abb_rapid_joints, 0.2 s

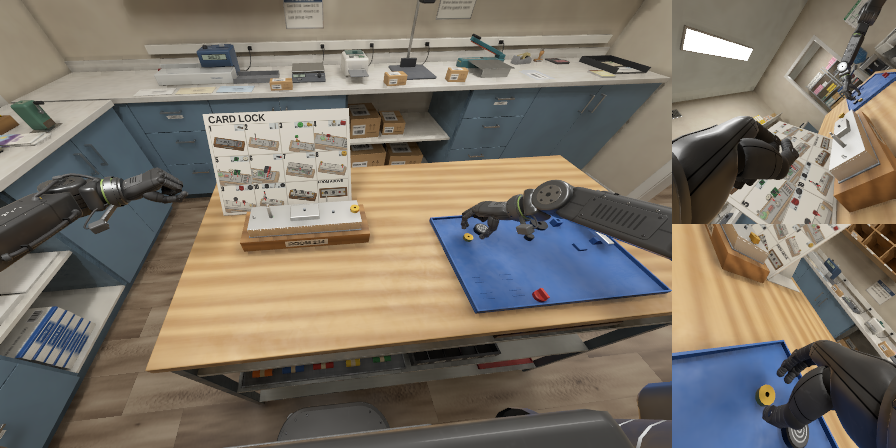R joints 93 75 -116 82 121 -37 -44, 524 -432 50, 0 0 -100, 83 56 0, 37, tips 13 15 105, 20 64 105, 5 64 105, -9 34 56, -18 33 50. L joints 78 59 -92 56 -4 68 76, 597 320 171, 29 -62 -73, -24 69 -68, 0, tips 29 -54 85, 17 -35 54, 4 -34 54, -8 -32 49, -19 -32 46. Torso joints 784. Base. Head -5 48. Camera 132 -7 552, 66 -6 -74, -9 -100 0
T_ROB_R: MoveAbsJ [93.2,74.7,-115.9,82.5,121.1,-36.8,-44.3], vmax, fine, tool0;
T_ROB_R: g_MoveTo 36.9;
T_ROB_R: Set_thumb [12.9,14.7,104.9];
T_ROB_R: Set_index [19.8,64.1,105.1];
T_ROB_R: Set_middle [5.5,64.2,105.4];
T_ROB_R: Set_ring [-8.6,33.9,55.6];
T_ROB_R: Set_little [-18.2,32.7,50.4];
T_ROB_L: MoveAbsJ [78.1,58.7,-92.3,56.1,-3.5,68.5,75.7], vmax, fine, tool0;
T_ROB_L: g_MoveTo 0.0;
T_ROB_L: Set_thumb [29.4,-54.5,85.5];
T_ROB_L: Set_index [16.9,-34.7,53.6];
T_ROB_L: Set_middle [4.4,-34.0,53.7];
T_ROB_L: Set_ring [-8.2,-31.8,49.2];
T_ROB_L: Set_little [-18.7,-31.7,46.0];
Set_torso [783.9];
Set_base [0.0,0.0,0.0];
Set_head [-4.9,48.0];

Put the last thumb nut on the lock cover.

T_ROB_R: MoveAbsJ [92.5,74.5,-115.9,82.4,121.3,-36.1,-44.6], vmax, fine, tool0;
T_ROB_R: g_MoveTo 36.8;
T_ROB_R: Set_thumb [13.2,14.8,104.3];
T_ROB_R: Set_index [19.7,63.6,105.3];
T_ROB_R: Set_middle [5.6,64.0,104.8];
T_ROB_R: Set_ring [-8.7,34.0,55.2];
T_ROB_R: Set_little [-18.1,32.8,49.6];
T_ROB_L: Set_thumb [29.0,-55.2,85.4];
T_ROB_L: Set_index [16.9,-34.7,53.4];
T_ROB_L: Set_middle [4.4,-34.0,53.6];
T_ROB_L: Set_ring [-8.4,-32.0,49.7];
T_ROB_L: Set_little [-18.3,-31.2,45.9];
Set_base [-0.1,0.0,0.0];
